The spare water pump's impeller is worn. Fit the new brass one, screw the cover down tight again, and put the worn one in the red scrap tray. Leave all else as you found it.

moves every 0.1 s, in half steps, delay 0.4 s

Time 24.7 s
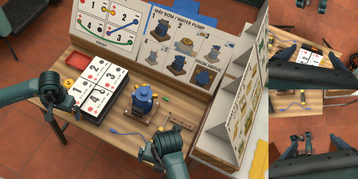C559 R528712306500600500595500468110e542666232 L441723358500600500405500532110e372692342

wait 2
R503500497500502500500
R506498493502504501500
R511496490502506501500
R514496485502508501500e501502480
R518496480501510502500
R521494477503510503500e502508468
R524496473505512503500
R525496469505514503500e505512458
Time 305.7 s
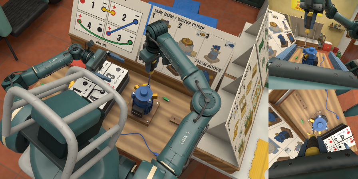C559 R526716408500600500428500431029e562672343 L490730415588500453453500412110e383733395

R500510500500444500500
R500508500500444500500
R500510500500446500500
R500510500500446500500
R500510500500444500500
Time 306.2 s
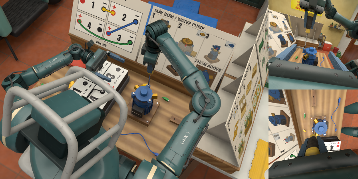C559 R526716408501600500470500405029e562674343 L490730415588500453453500412110e383733395

R503510503498444501500
R503510503498444501500
R500510500500446500500
R498510499501446498500
R500510500500444500500
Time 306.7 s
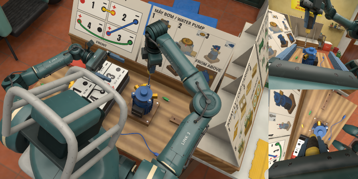C559 R526716408501600501520501402029e562675343 L490730415588500453453500412110e383733395

R499508502498444499500
R499510502498444499500
R500510500500446500500
R504510501499446502500
R504504499499458502500
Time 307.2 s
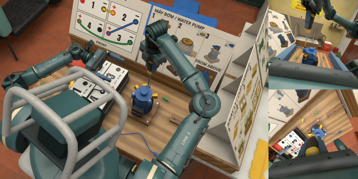C559 R526716408500600501568501427029e562676344 L490730415588500453453500412110e383733395

R499500502498484499500
R498498501499502498500
R502498499500508500500
R500496500500506500500
R501494498500504500500
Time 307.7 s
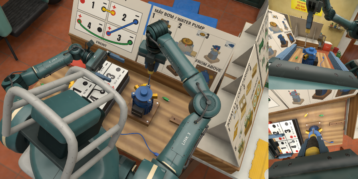C559 R526716408499600501592501461029e563677344 L490730415588500453453500412110e383733395

R500494500
R500496500
R500496500
hold
hold
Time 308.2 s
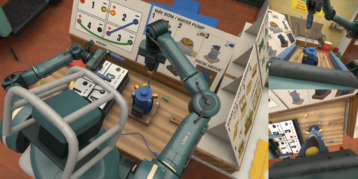C559 R526715408500600501590500457029e562677344 L491730415588500453453500412110e383733395

hold
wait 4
R500500500500520500500
R500500500500556500500
R500498500500582500500
R500498500500592500500
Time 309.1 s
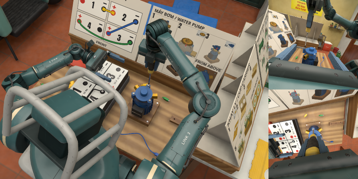C559 R526714408500600501590500457029e562676344 L491730415588500453453500412110e383733395

R500500500500592500500
R500500500500592500500
R500500500500592500500
R500498500500592500500
R498498499500594500500
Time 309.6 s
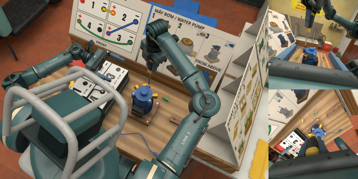C559 R526714408500600500550500413029e562676344 L491730415588500453453500412110e383733395

R500500500500592500500
R500500500500592500500
R500500500500592500500
R500500500500592500500
R500500500500592500500e499486496
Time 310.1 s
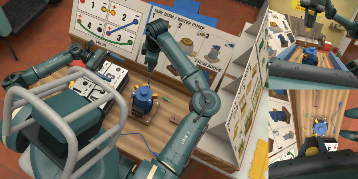C559 R526714408500600500467500406029e562674343 L491730415588500453453500412110e383733395

R500498500500592500500
R501498498500592500500
R500500500500592500500
R500500500500592500500
R500500500500592500500
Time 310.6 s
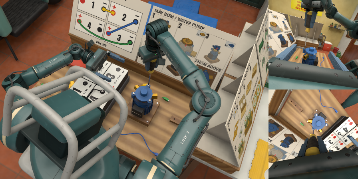C559 R526714408500600499407500463029e561672343 L491730415588500453453500412110e383732395

R501500498500592500500
R500498500500592500500
R498498499500594500500
R498498499500594500500
R499500502498592499500
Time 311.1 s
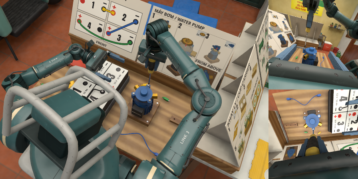C559 R526715408500600500415500552029e561669342 L491730415588500453453500412110e383732395

R503500503498592501500
R500500500500594500500
R500500500500594500500e498480493
R498500499500592500500
R500498500500572500500
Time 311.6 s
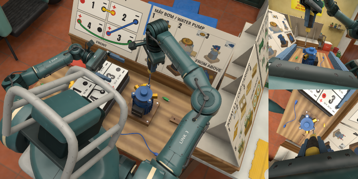C559 R526714408499600499475501597029e561667341 L491730415588500453453500412110e383732395

R501500498500536500500
hold
hold
R500498500500500500500
hold
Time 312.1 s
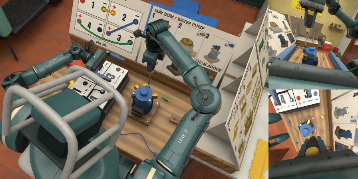C559 R526714408499600500548500587029e560663340 L491730415588500453453500412110e383732394

hold
R500500500
hold
hold
hold
R499500502
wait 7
R498500499
R498502499
R500506500
R500506500
R500506500
R500506500
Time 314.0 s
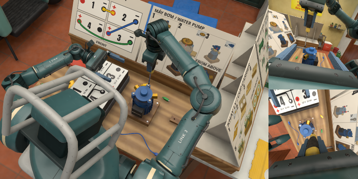C559 R526715408499600500549500587029e560663341 L491730415588500453453500412110e383732394

R500506500
R500508500
hold
R502506501
hold
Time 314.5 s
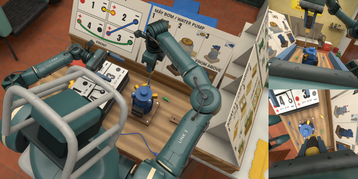C559 R526716408499600500549500587029e560664341 L491730415588500453453500412110e383732394

hold
R500506500
R500508500
hold
hold
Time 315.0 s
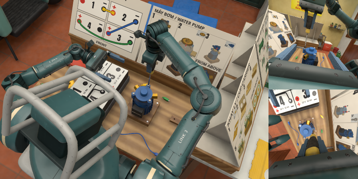C559 R526716408499600500549500587029e560664341 L490730415588500453453500412110e383732394

R500510500500488500500
R500510500500464500500
R500510500500446500500
R499510502498440499500
R499510502498440499500
R500510500500440500500
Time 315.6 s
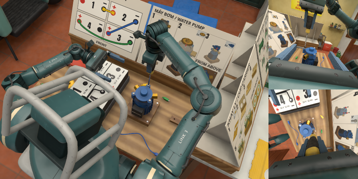C559 R526716408499600501543500590029e560664340 L490730415588500453453500412110e383732394

R504510501499440502500
R504510501499440502500
R502510501500442500500
R502510501500440500500
R502508501500440500500
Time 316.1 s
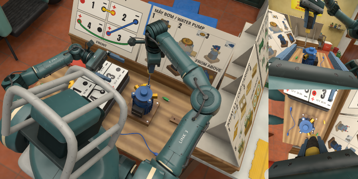C559 R526716408500600500491500600029e560666341 L490730415588500453453500412110e383732394

R502510501500440500500
R502510501500440500500
R502510501500440500500
R502510501500440500500
R502510501500440500500
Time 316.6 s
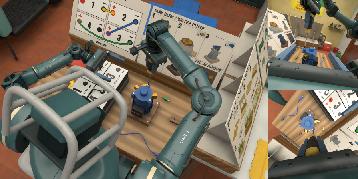C559 R526716408499600499441500581029e561668342 L490730415588500453453500412110e383732394

R502510501500440500500
R502510501500440500500
R502510501500440500500
R502510501500440500500
R502510501500440500500
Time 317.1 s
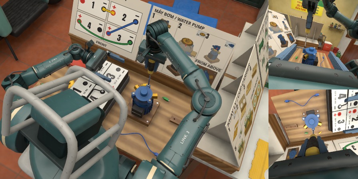C559 R526716408499600499408500538029e561670342 L490730415588500453453500412110e383732394

R502510501500440500500
R502510501500440500500
R502510501500440500500
R500510500500440500500
R500510500500440500500
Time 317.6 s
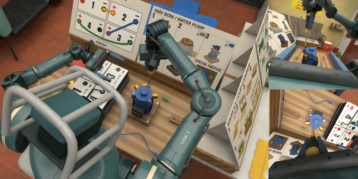C559 R526716408500600499401500485029e562672343 L490730415588500453453500412110e383732394

R500510500500440500500
R500510500500440500500
R500510500500440500500
R502510501500440500500
R499510502498440499500
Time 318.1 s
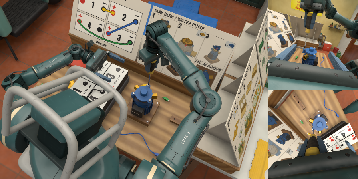C559 R526716408500600500427500432029e562673343 L490730415588500453453500412110e383732394

R501510502498440499500
R504510499499440502500
R504510499499440502500
R502510499500440500500
R498510501499440498500
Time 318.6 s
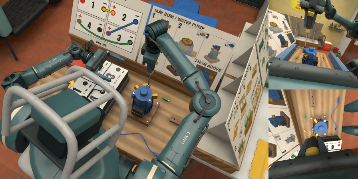C559 R526716408501600500467500406029e562674343 L490730415588500453453500412110e383732394

R501510502498440499500
R502510501498440499500
R501510498500440500500
R502510499500440500500
R503510503498440501500
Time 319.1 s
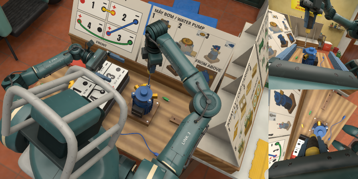C559 R526716408501600501526500403029e562676344 L490730415588500453453500412110e383732394

R502510501498440499500
R501510502498440499500
R502510499500440500500
R502504499500456500500
R502498499500482500500
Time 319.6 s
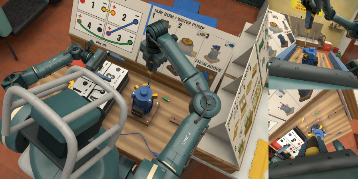C559 R526716408500600501569501427029e563677344 L490730415588500453453500412110e383732394

R502498501498502499500
R501498502498510499500
hold
R500496500
R498494499501502498500
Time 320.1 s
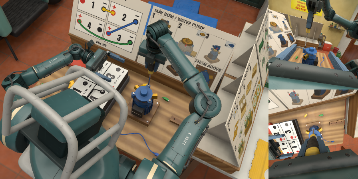C559 R526716408499600501589501455029e563678344 L491730415588500453453500412110e383732394

R498494499
R500496500
R500498500
hold
hold
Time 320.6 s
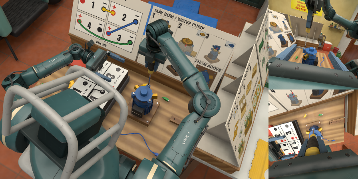C559 R526715408500600500587500451029e562677344 L491730415588500453453500412110e383732395

R500500500
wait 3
R500500500500520500500
R500500500500554500500
R500498500500578500500
R500498500500584500500
R500500500500586500500
R500500500500586500500
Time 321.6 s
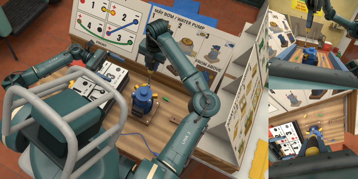C559 R526714408500600500581500442029e562677344 L491730415588500453453500412110e383732394

R500500500500588500500
R500500500500588500500
R500500500500586500500
R500498500500586500500
R500498500500586500500
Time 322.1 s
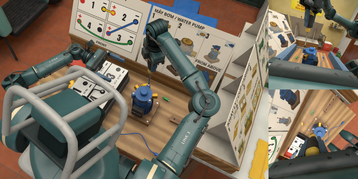C559 R526714408501600500524500403029e562676344 L491730415588500453453500412110e383732394

R500498500500588500500
R500500500500586500500
R500500500500586500500
R500500500500586500500
R501500498500588500500
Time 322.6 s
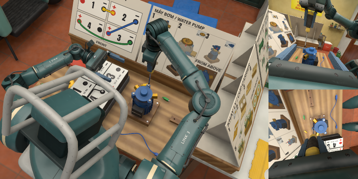C559 R526714408500600499447500415029e561674344 L491730415588500453453500412110e383732395

R501500498500588500500
R500500500500588500500e499486496
R500500500500586500500
R500498500500586500500
R500498500500568500500
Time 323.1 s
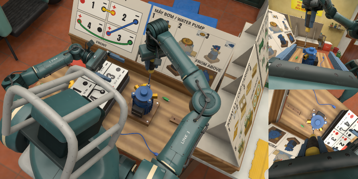C559 R527714408500600499401500487029e562673343 L491730415588500453453500412110e383732394

R500498500500536500500
hold
hold
hold
hold
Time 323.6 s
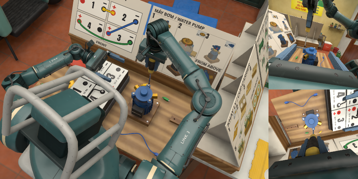C559 R527714408499600500414500552029e562670342 L491730415588500453453500412110e383732394

hold
hold
hold
R498500499
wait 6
R500500500
R500502500
R500506500
R500506500
R501506498
R501506498
R500506500
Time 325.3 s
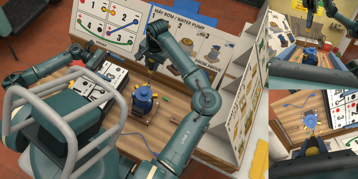C559 R526715408499600500417500555029e562671342 L491730415588500453453500412110e383732394

hold
hold
R502506501
hold
hold
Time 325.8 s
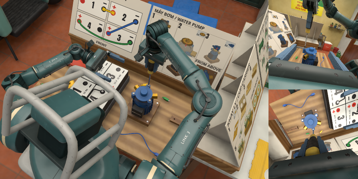C559 R526716408499600500417500555029e562671342 L490730415588500453453500412110e383732394

hold
R500508500
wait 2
R499510502498488499500
R501510502498466499500
R502510501500452500500
R500510500500446500500
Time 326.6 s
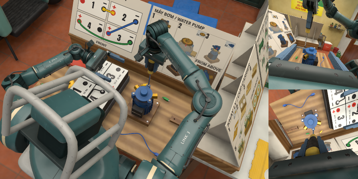C559 R526716408499600500417500555029e562671342 L490730415588500453453500412110e383732394

R500510500500444500500
R500510500500446500500
R500510500500446500500
R501510502498444499500
R501510502498444499500
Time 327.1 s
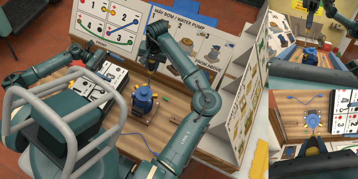C559 R526716408500600500403500522029e562672343 L490730415588500453453500412110e383732394

R502510501500446500500
R500510500500446500500
R500510500500444500500
R499510502498444499500
R499510502498444499500
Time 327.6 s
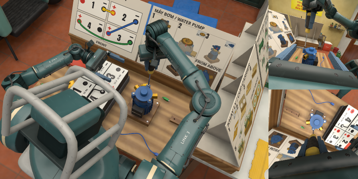C559 R526716408500600499402500478029e562673343 L490730415588500453453500412110e383732394

R502510499500444500500
R504510501499444502500
R503510503498444501500
R501510502498446499500
R498510499501446498500
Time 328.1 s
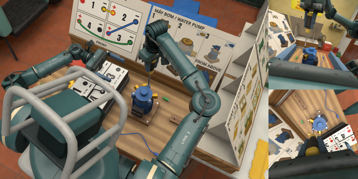C559 R526716408501600500425500434029e562674344 L490730415588500453453500412110e383732394

R500510500500446500500
R500510500500444500500
R501510498500444500500
R501510498500444500500
R500510500498444499500
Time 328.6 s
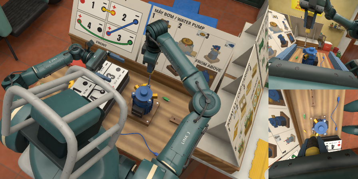C559 R526716408501600500466500406029e562675344 L490730415588500453453500412110e383732394

R501510502498446499500
R499510502498446499500
R499510502498444499500
R499510502498444499500
R501510498500446500500
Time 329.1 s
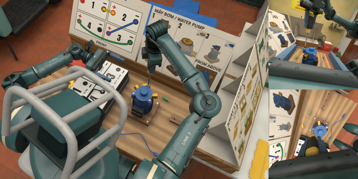C559 R526716408500600501516501401029e563676344 L490730415588500453453500412110e383732394

R501510498500444500500
R503510503498444501500
R504510501498444501500
R499504502498460499500
R499500498501484498500
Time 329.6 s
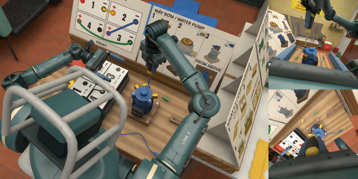C559 R526716408501600501561501421029e562677344 L490730415588500453453500412110e383732394

R501498498500502500500
R501498498500508500500
R500498500500508500500
R498496499
R500494500
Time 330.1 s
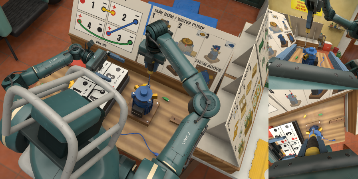C559 R526716408500600501586500449029e562678344 L491730415588500453453500412110e383732394

R500494500
R500496500
hold
hold
hold
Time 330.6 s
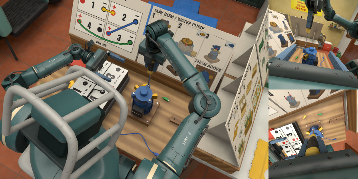C559 R526715408500600501583500445029e563677344 L491730415588500453453500412110e383732395

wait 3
R502500501499506502500
R502498501499536502500
R501498498500568500500
R501500498500584500500
R500500500500586500500
R499500502498586499500
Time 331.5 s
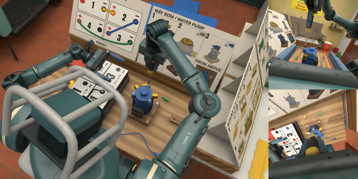C559 R526714408499600501581501441029e562677344 L491730415588500453453500412110e383732395

R499500502498586499500
R500500500500586500500
R500500500500586500500
R500500500500586500500
R500500500500588500500
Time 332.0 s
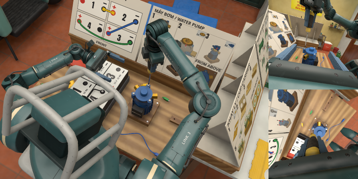C559 R526714408500600500517500401029e562676344 L491730415588500453453500412110e383732395

R500500500500588500500
R500498500500586500500
R500498500500586500500
R499498498500586500500
R501500498500586500500
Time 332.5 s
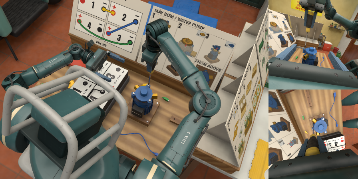C559 R526714408500600500441500419029e562675344 L491730415588500453453500412110e383732394

R501500498500588500500
R500500500500588500500
R500500500500586500500
R499500502498588499500e496486499
R499498502498582499500
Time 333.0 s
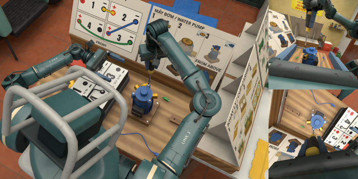C559 R527714408500600500401500486029e562674343 L491730415588500453453500412110e383732395

R498498499500552500500
hold
R502500501500502500500
hold
R500500500
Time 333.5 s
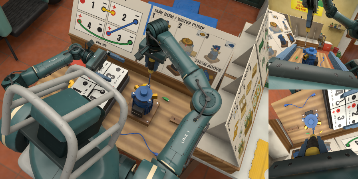C559 R526714408500600499419500558029e561671343 L491730415588500453453500412110e383732394

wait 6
R499500502
hold
hold
hold
hold
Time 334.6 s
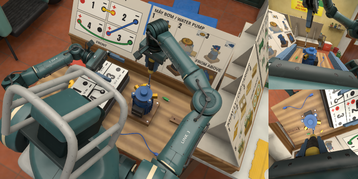C559 R527714408500600499420500561029e562671343 L491730415588500453453500412110e383732394

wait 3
R498502499
R498506499
R500506500
R500506500
R500506500
R500506500
hold
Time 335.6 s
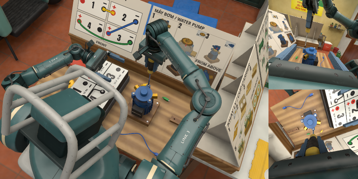C559 R526715408500600499420500561029e562671343 L491730415588500453453500412110e383732394

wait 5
R500508500
hold
hold
R500510500500488500500
R500510500500468500500
R500510500500452500500
R501510498500446500500
